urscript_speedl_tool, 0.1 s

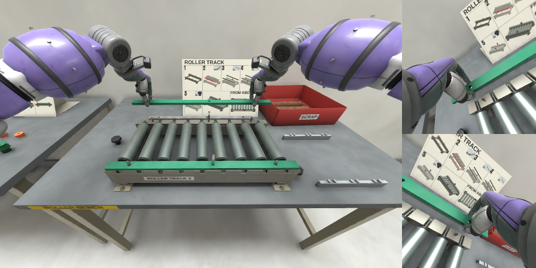R 210 234 500, 0 100 0, 0 0 100, 10, tips 15 31 124, 15 66 125, 6 45 63, -10 42 56. L -209 234 499, 0 100 1, 1 1 -100, 11, tips 15 -29 124, 15 -64 125, 6 -44 63, -10 -42 56. Base. Head 0 39. Camera 1202, 0 63 78, 100 0 0

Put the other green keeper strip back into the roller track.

speedl(in_tool([0.001, -0.054, 0.020, 0.00, 0.00, 0.00]), a=5) # right
rq_move(255) # right
set_thumb([0.000, 0.000, 0.000]) # right
set_index([0.000, 0.000, 0.000]) # right
set_middle([0.000, 0.000, 0.000]) # right
set_ring([0.000, 0.000, 0.000]) # right
speedl(in_tool([-0.001, 0.055, 0.018, 0.00, 0.00, 0.00]), a=5) # left
rq_move(255) # left
set_thumb([0.000, 0.000, 0.000]) # left
set_index([0.000, 0.000, 0.000]) # left
set_middle([0.000, 0.000, 0.000]) # left
set_ring([0.000, 0.000, 0.000]) # left
set_base([0.000, 0.000, 0.00])
set_head([0.00, 0.00])
